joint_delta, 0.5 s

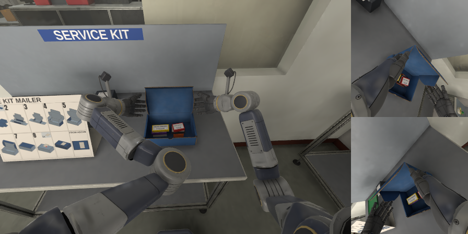R joints 30 42 -35 95 54 -76 90, 587 -77 1085, 17 96 -24, 74 -28 -60, 30, tips 56 104 74, 27 144 96, 4 154 101, -17 143 101, -40 123 85. L joints -43 69 78 97 -12 -99 33, 585 76 1086, 20 -95 -24, -74 -31 60, 27, tips 55 -104 74, 25 -141 100, 4 -150 106, -18 -144 100, -40 -123 85. Torso joints 610. Base. Camera 116 -5 1473, 71 -3 -71, -5 -100 0

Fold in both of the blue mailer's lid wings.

R500499500498503501497499t500500500i500500500m500499501r500503495l500499500 L525423420497588487580501t500500500i501498497m499501500r500499498l500500500 B500500500
